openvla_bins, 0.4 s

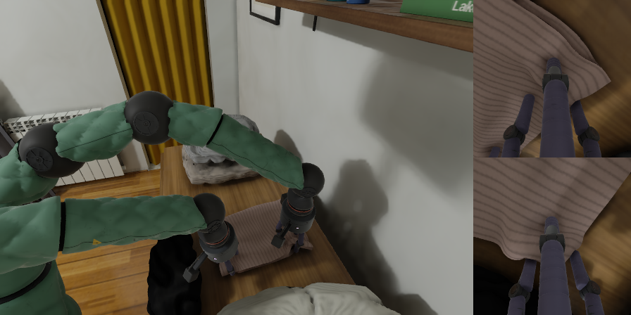R -23 277 659, 15 69 71, 97 1 -23, 49. L 155 233 706, 0 75 66, 98 12 -14, 51. Camera 645, -3 -81 -59

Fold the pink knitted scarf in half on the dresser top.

128 128 128 128 128 128 128 128 128 128 128 128 128 127
